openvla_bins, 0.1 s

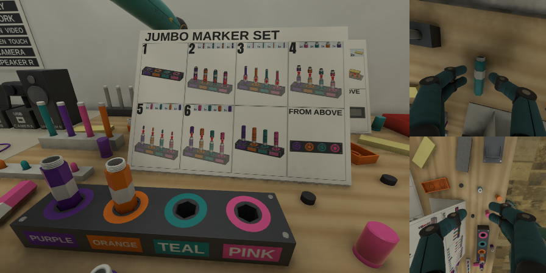R 313 -102 137, 1 91 42, 2 42 -91, 39, tips 0 -29 145, 12 28 146, -12 28 146. L -114 -109 605, -11 91 41, 99 9 8, 39, tips 0 29 145, 12 -27 146, -12 -27 146. Base. Head 40 25. Camera 206, 0 -91 -42

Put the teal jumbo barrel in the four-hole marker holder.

128 128 128 128 128 128 80 128 128 128 128 128 128 128 128 128 129 133 131 128 128 128 79 128 128 128 128 128 128 128 128 128 128 128 128 128 128
